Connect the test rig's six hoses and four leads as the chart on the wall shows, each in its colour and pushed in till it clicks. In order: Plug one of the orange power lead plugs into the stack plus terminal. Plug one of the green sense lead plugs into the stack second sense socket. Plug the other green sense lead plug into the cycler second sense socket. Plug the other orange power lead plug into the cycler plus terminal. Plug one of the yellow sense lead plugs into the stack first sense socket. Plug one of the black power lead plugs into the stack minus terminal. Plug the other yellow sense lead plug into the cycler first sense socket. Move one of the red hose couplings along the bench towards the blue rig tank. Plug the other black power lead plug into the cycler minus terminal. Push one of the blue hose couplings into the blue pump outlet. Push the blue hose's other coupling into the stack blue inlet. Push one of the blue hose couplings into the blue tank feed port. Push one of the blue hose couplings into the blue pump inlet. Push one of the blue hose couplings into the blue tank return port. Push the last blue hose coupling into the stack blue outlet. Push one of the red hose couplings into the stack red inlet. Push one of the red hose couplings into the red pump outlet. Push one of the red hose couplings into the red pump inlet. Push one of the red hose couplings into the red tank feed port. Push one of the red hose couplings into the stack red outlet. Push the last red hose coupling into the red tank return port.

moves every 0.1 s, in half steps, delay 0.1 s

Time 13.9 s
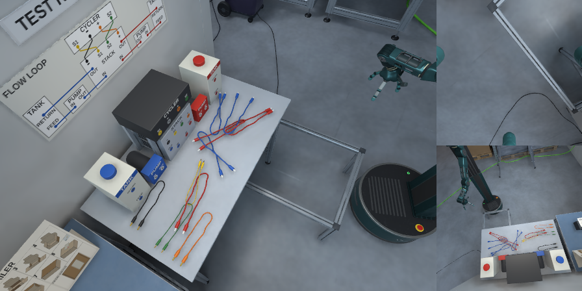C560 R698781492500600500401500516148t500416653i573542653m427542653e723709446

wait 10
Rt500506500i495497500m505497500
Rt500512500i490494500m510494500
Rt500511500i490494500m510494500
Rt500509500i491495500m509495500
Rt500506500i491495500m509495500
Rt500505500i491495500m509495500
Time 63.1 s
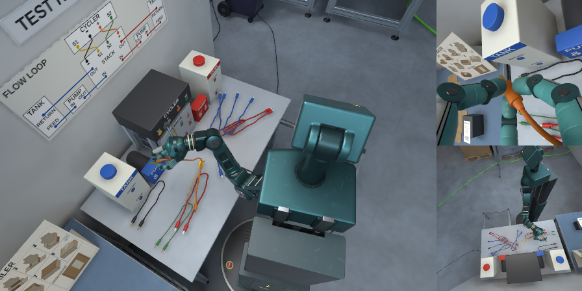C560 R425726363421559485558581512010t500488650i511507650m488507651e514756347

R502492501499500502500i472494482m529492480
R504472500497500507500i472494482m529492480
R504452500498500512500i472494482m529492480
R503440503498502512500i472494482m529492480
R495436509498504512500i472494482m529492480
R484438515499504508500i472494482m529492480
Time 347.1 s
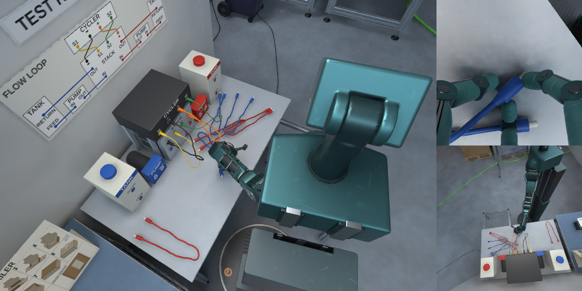C560 R496803391515598485474489404030t500478653i522512653m481511652e523728334

R497508503497500497500t500505500m504498500
R497508503t500504500i499499500m504498500
R497508501498500499500t500501499i496498498m501499499
Rt500503498i492495497m505497497
Rt500505497i489494496m507496496
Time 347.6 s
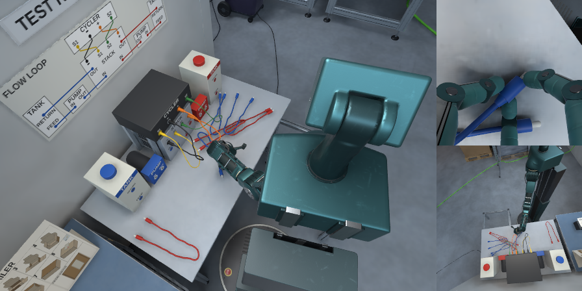C560 R496804392517597483473488404023t500484652i523513653m485509652e521727336

R498506495t500504498i491495497m506496497
R486500480499506502500t500503499m505497498
R473494458499514502500t500504498m506497497
R460488436500526500500t500503499i495497498m504497498
R450484422498538499500t500503499i498499500m503498499
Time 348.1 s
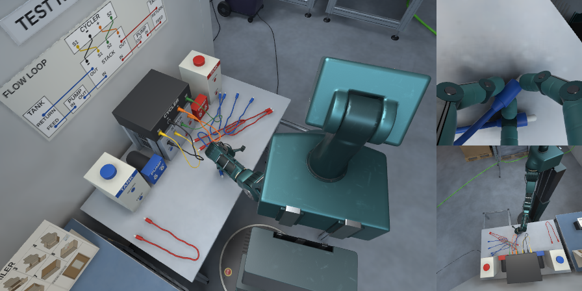C560 R493803388516597482469488406018t500485651i519511651m487508651e521727334

R446488422496546499500i498499499m503498498
R445494429494552498500t500505498i497498499m504497498
R448498438494554498500i496497498m505496497
R451498443494556498500m505496497
R452498450494556500500m505496497
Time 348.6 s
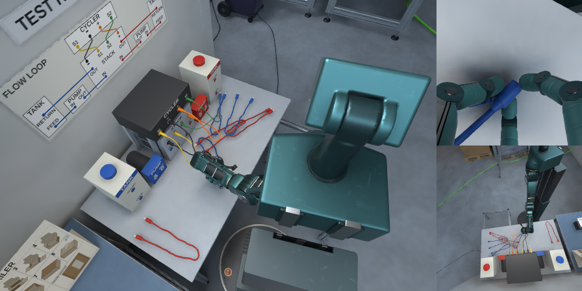C560 R480801369508596475434487426018t500485652i519511651m487508651e514725332

R454498453494554500500m504496498
R457500456494554500500m504496498
R457500461494556500500t500503499i499499500m502497499
R458500465496556500500i499499500m502496498
R458498465495554502500t500503498i498498499m503495497
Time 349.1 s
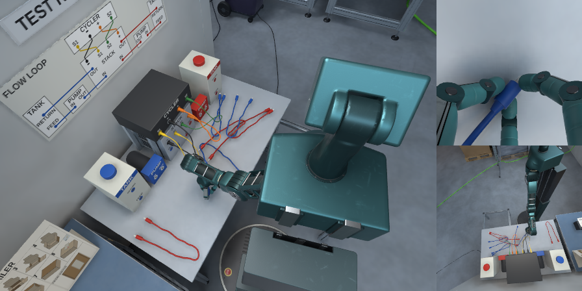C560 R467801356494595469406484468018t500485651i518511651m486508651e506721334

R458498465495554502500i499498499m503496498
R459500466495556502500m502496498
R460500470497556503500i499499500m501496499
R460500470497554503500i499499500m502496499
R462500471497554503500i500499500m502496499
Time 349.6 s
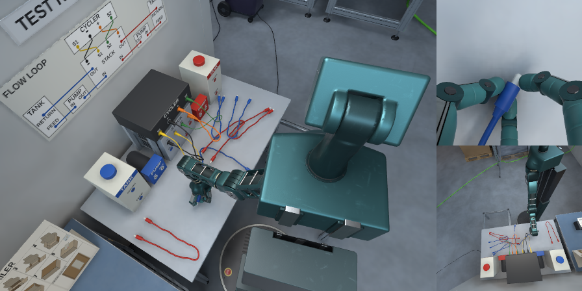C560 R455801347478594473403483518018t500485651i518511651m487508651e504720334

R461500473497554503500m502495498
R464502476495554509500t500501500i496498499
R470506478491548518500i496497498m502499499
R488514487486530531500t500501500i495497498m502499499
R501518498481512544500t500497502i502501502m496502503
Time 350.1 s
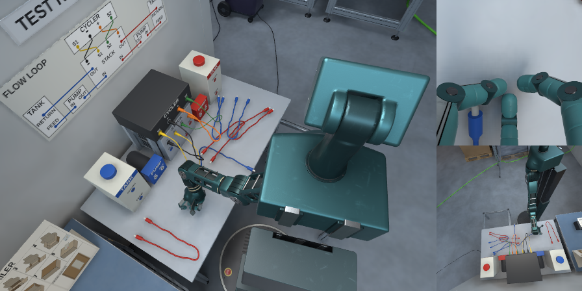C560 R445802340462591483424479561011t500488650i516509650m490506649e508724330

R509514503481502552500t500498503i501500503m497502504
R509508503483500551500t500498502m497502503
R507506503487500542500i497498501
R504504501489500530500t500501500i498499499m503498499
R502502501494500515500t500504499i494497497m507496497
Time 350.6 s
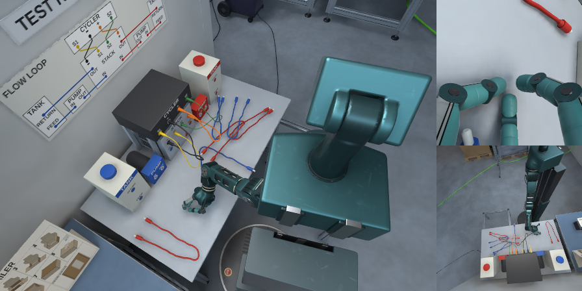C560 R445803340428564473440462570013t500487652i515509653m488507652e520728330

Rt500505498i494496496m507496496
Rt500497501i500500501m497501501
R500500500i502501502
hold
hold
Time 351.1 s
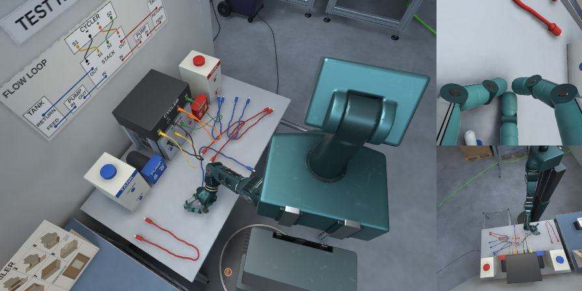C560 R445804340424559472442459571009t500487652i511507651m490506651e520728331

R500500500
R500498500t500495500i503502500m497502500
Rt500488500i508504500m492504500
Rt500481500i512507500m488507500
Rt500480500i511506500m489506500
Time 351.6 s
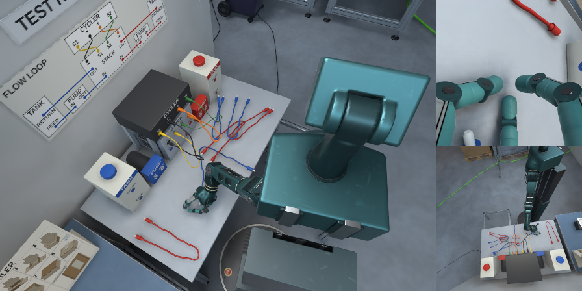C560 R445803340424559472442459571021t500481651i516509652m484509652e520728331

Rt500482501m490506500
Rt500485502m492505501
R503504499t500487503m493504501
R503492497t500497502i493496498m504498499
R503478497t500510498i482490492m518490493
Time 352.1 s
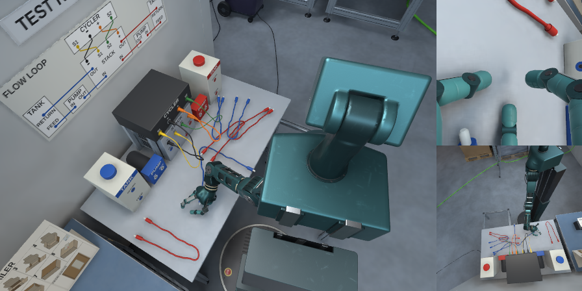C560 R445802341424558472443459571044t500468650i525515652m474515652e520728331

R501468498t500524491i471483483m531482483
R500468500t500527488i472484481m530483480
R500480500t500491505i517510508m484509507
hold
hold
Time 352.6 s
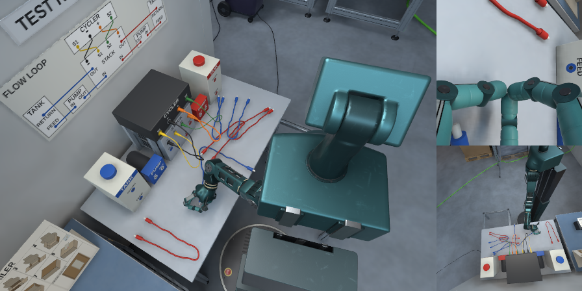C560 R445796340424559472442460571013t500482648i511507647m488507647e524730328

hold
hold
hold
R500476500
R503452503502498501500t500505500i497498500m502499500
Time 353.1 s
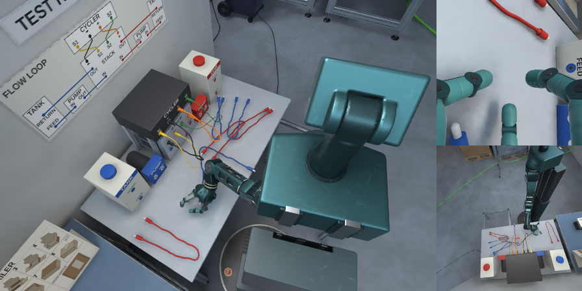C560 R445795340424559472442460571043t500470653i526515653m474515652e524730328

R513442511511492504500t500506500i495497500m504498500
R524446522522484508500t500506500
R534468534534474513500i496498500m504498500
R543492546541466515500t500503499i496498499m503498499
R547504552544460514500t500508497i490494496m509495496
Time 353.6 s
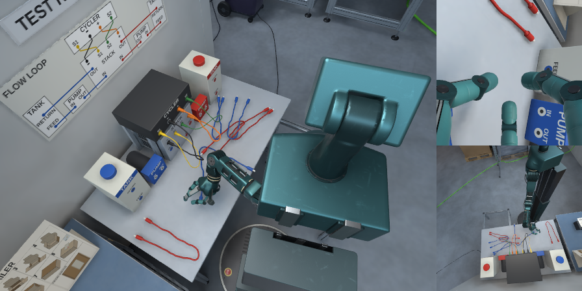C560 R451784346424559472437444553031t500477653i521512653m479512652e529731324

R547504552545458510500t500501500i499500500m501499500
R547504552545456506500t500498501i502501501
R547506552544456503500
R544506553541454498500
R544504553540452496500
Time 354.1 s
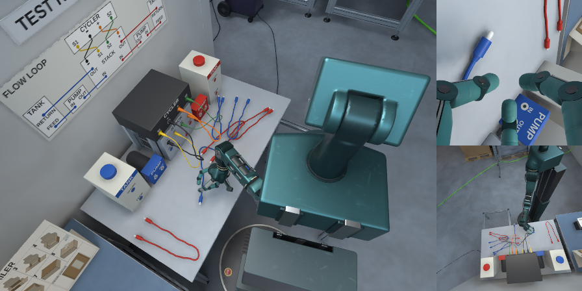C560 R464785360431565467431428500028t500478652i519511652m481511652e531731326

R543502552540452491500
R543504550536452488500
R543504550533450485500
R543502552533450480500
R541502551530450477500
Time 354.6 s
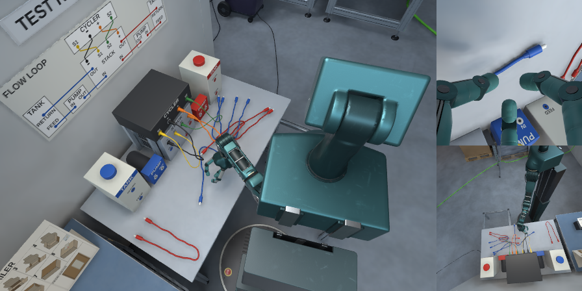C560 R476786373454582465437442448028t500477653i519511652m481511652e529730330

R539502549529450474500
R539502549526452469500
R538502548525454467500
R536502547521456465500
R533502542519460466500
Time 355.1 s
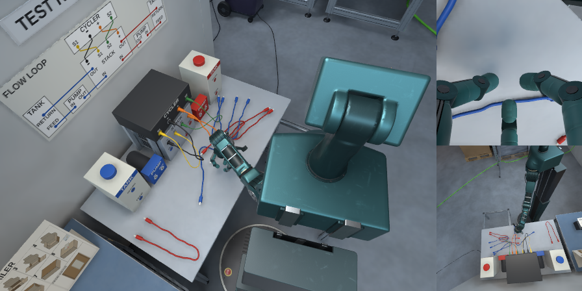C560 R488787387492596474458473413028t500477653i519511652m481511652e525728334

R525502535517468472500
R519502524512478479500
R510500512506488489500
hold
R502500501
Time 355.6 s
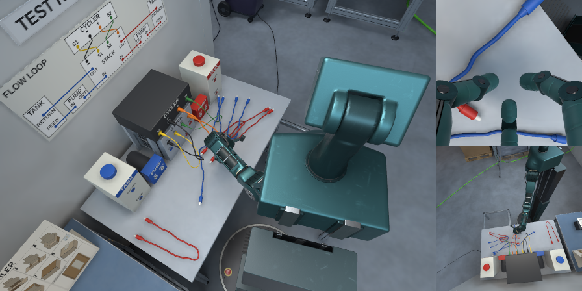C560 R493788394515598485475489404028t500477653i519511652m481511652e522727335

hold
R499500497499502502500
R495498492498512510500
R491494484497522518500
R486492474496536528500
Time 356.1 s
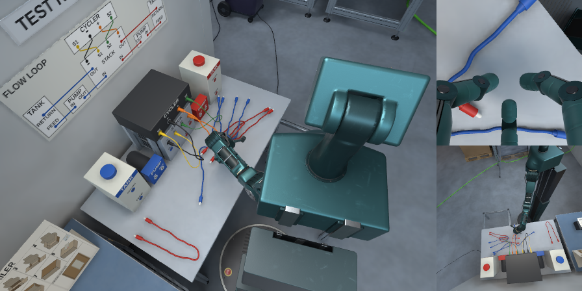C560 R493787393509598484470487406028t500477653i519511652m481511652e523728334

R483490466493544536500
R480488463491550537500
R478488462491552537500
R476488461489552536500
R474488461486552533500
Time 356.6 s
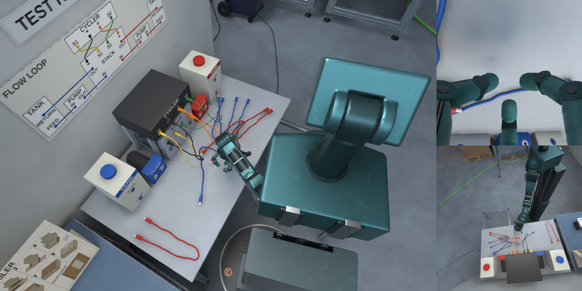C560 R486785384471594482441467426028t500477653i519511652m481511652e530731328

R474486461484554530500
R474488461483554530500
R472486460479556528500
R472486460478556526500
R470484459476554523500
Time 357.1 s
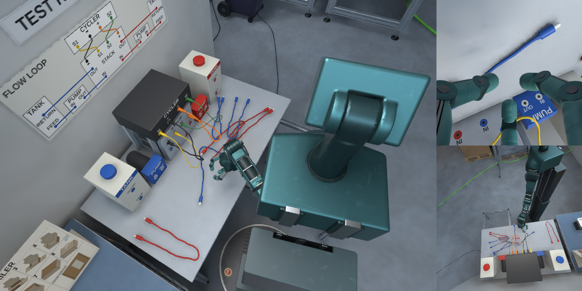C560 R478780374440579492426441468028t500477653i519511652m481511652e536733320

R470484459475554521500
R468484460472554517500
R470486461471552515500
R475488469474542512500
R483490477482530508500
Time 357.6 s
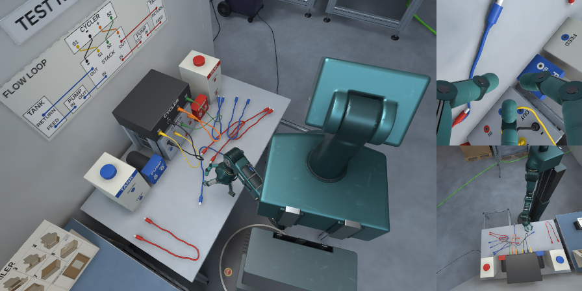C560 R470776363428569507434428519028t500477653i519511652m481511652e541734312

R490494488490516505500
hold
hold
hold
hold
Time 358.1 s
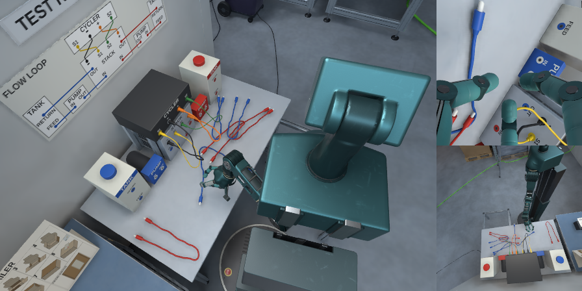C560 R468775361427567511438428530028t500477653i519511652m481511652e542734311

R501500498 B501500500
R500500496 B502500500
R498500493 B504500500
R497500490 B505500500
R496500488 B507500500
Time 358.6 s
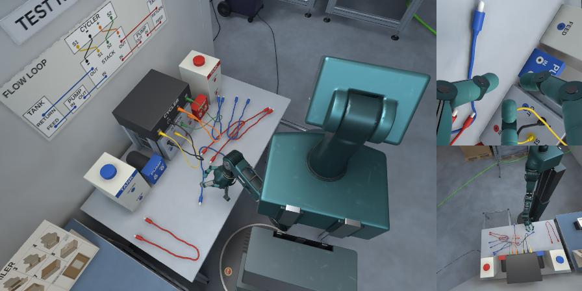C560 R468775361427567511438428530028t500477653i519511652m481511652e543734311

R496500483 B509500500
R494500481 B510500500
R495500479 B511500500
R494500476 B512500500
R495500475 B514500500
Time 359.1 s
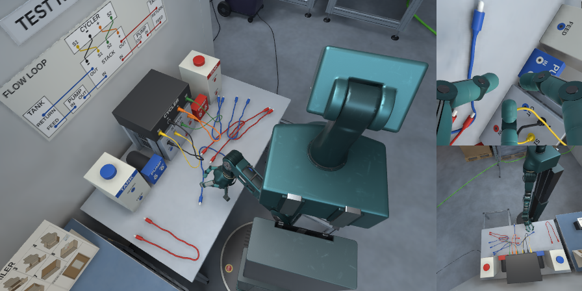C560 R468775361427567511438428530028t500477653i519511652m481511652e545734314

R493500472 B515500500
R493500472 B515500500
R491500471 B516500500
R490500469 B517500500
R491500467 B517500500
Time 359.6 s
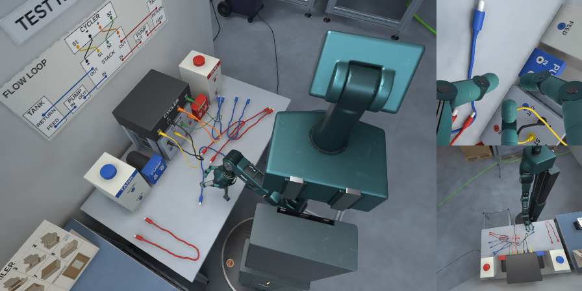C560 R468775361427567511438428530028t500477653i519511652m481511652e550734319

R493500467 B517500500
R493498467 B517500500
R491500467 B517500500
R491500467 B517500500
R492500469 B516500500
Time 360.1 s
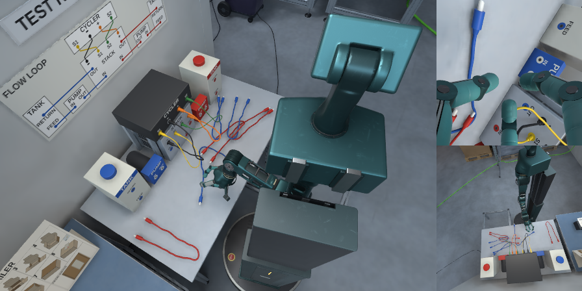C560 R468775361427567511438428530028t500477653i519511652m481511652e556733327

R491500471 B516500500
R491500471 B515500501
R493500472 B515500501
R495500475 B513500500
R494500476 B512500500
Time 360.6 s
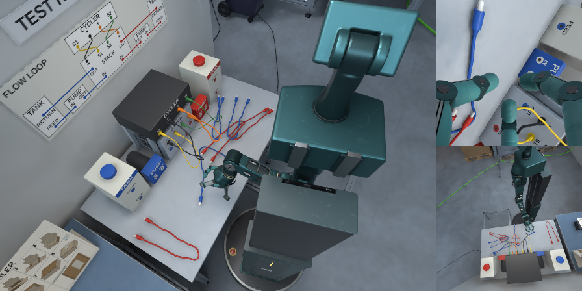C560 R468775361427567511438427530028t500477653i519511652m481511652e560733335

R495500479 B511500500
R495500479 B510500500
R496500483 B509500500
R497500486 B507500500
R497500490 B505500500
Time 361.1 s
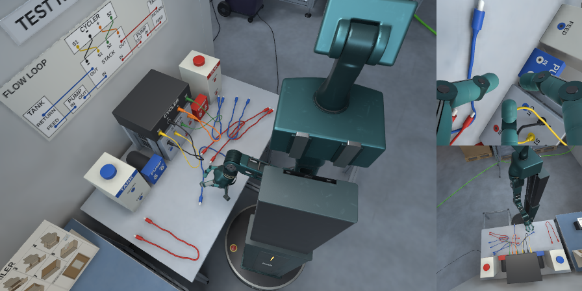C560 R468775362427567511438427530028t500477653i519511652m481511652e562733341

R498498493 B504500500
R500498496
hold
hold
hold
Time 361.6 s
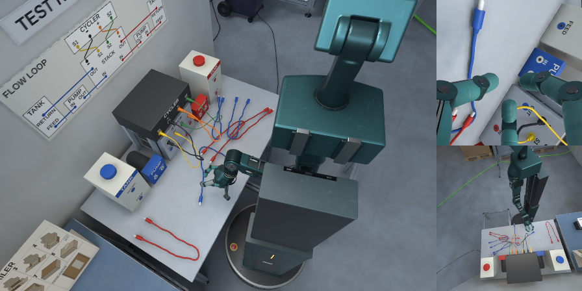C560 R468775362427567510438427530028t500477653i519511652m481511652e563733343

R500508500e500508500
R500522500e500522500
R500538500e500536500
R500550500e502542501
R500552500e502544501
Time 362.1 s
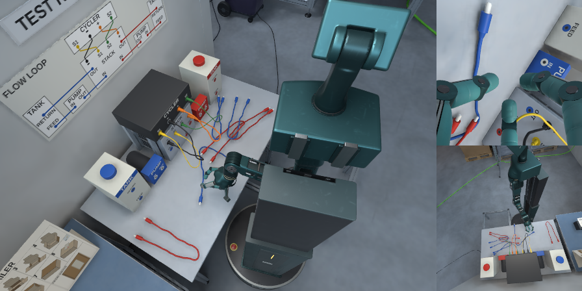C560 R468781362427567510438427530028t500477653i519511652m481511652e563737343

R500548500e500544500
R500540500e500544500
R500528500e498542499
hold
hold
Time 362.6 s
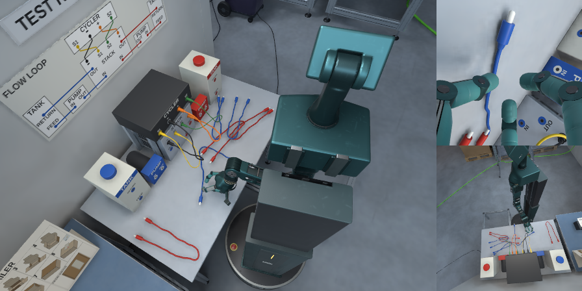C560 R468791362427567510438427530028t500477653i519511652m481511652e563749343

hold
hold
hold
R501494496491512497500
R502488494481526493500
R499484491471538491500
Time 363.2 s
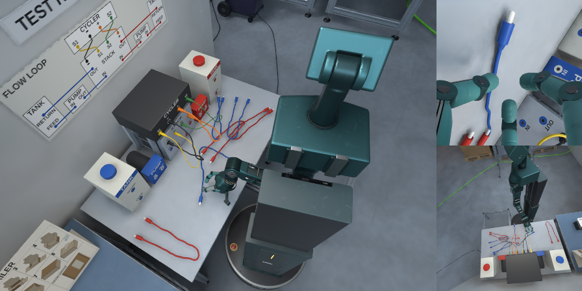C560 R469791361428568511438429533028t500477653i519511652m481511652e562749343

R495486490466546489500
R490490492463548486500
R488496493462548482500
R487500495462548477500
R486500493462548475500
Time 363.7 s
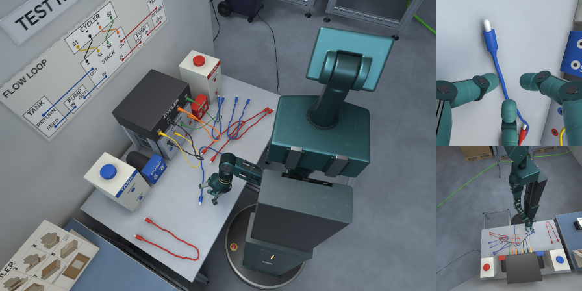C560 R467788359442580515453452574028t500477653i519511652m481511652e554750346

R486500491461546473500
R485500488462544471500
R485496488462542469500
R483494487461540466500
R478496492462536465500
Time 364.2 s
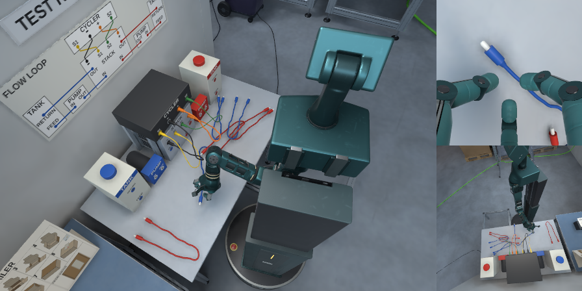C560 R464788356469595504483490598029t500477653i519511652m481511652e540749351

R474498495465532463500
R475500497471526468500
R479500499479520477500
R487500500489510490500
hold
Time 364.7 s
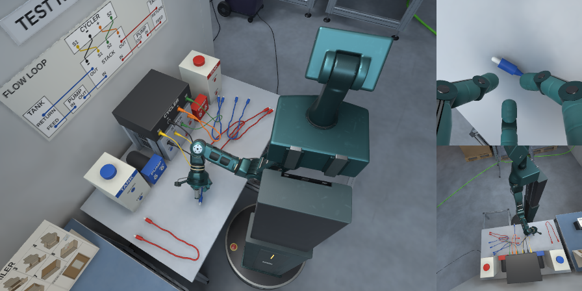C560 R459788354496598481511519597029t500477653i519511652m481511652e524744358

R502500501500500500500
hold
R501506498
R501524492500496500500
R503546486500494500500
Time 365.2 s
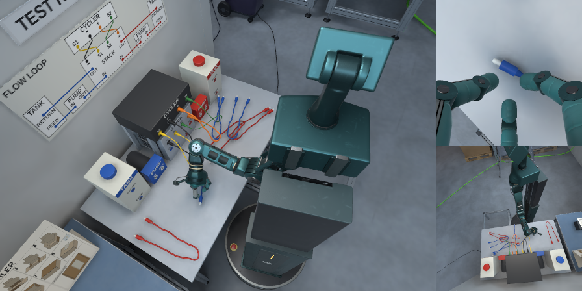C560 R459788354497598479513521597029t500477653i519511652m481511652e523744358

R504556484500494500500
R503556486500494500500
R500550494
R501540498
R500524500
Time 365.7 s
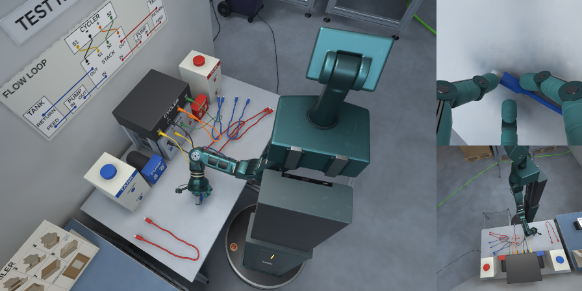C560 R459801351499598479508521597029t500477653i519511652m481511652e523744357

Ri498499500m502499500
R501506503500500500500i497498501m503498501
R503508503498500499500
R503508503496500499500i496498501m503498501
R503508503494500498500i496498500m504498500
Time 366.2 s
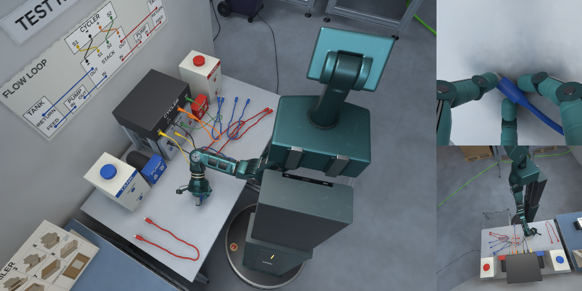C560 R459804351498598478508522597025t500476653i516509652m483510652e523744357

Rt500503499i498499499m502499499
Rt500506498i495497497m505497497
Rt500508497i493496496m507496496
R503508499500502500500m506496497
R501502492500514500500i494496497
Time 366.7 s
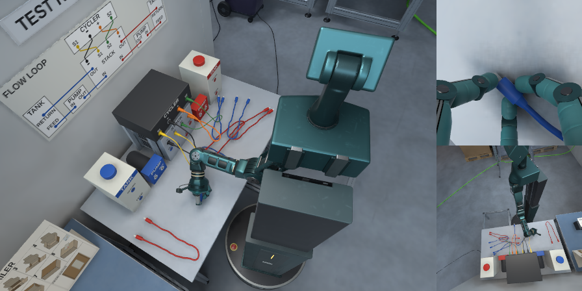C560 R459804351498597476508524597021t500477653i514508651m486508651e522744358

R500498483498526499500
R496492471494538500500
R494488466490544503500
R496494475477536511500
R502504488464522516500
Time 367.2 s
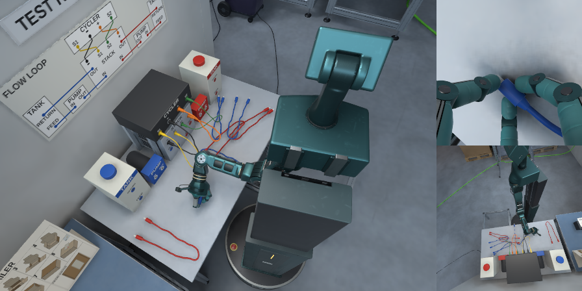C560 R458803346491596473531528591019t500480652i514508652m486508651e530747354

R504512501456510520500
R502512507453502523500t500502499m505497498
R501510509453500523500
R502508507456500522500t500503498m506497497
R502508505462500516500
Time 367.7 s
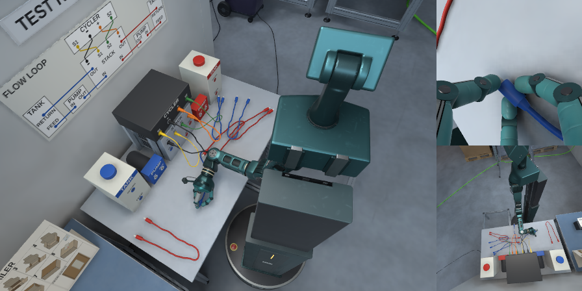C560 R458804345472576441531565569018t500480651i514508651m486508651e532746359

R501506503472500511500t500504499
R501504498485498505500m505498498
R501504498496498500500m505498498
Rm506498498
Rm506498498
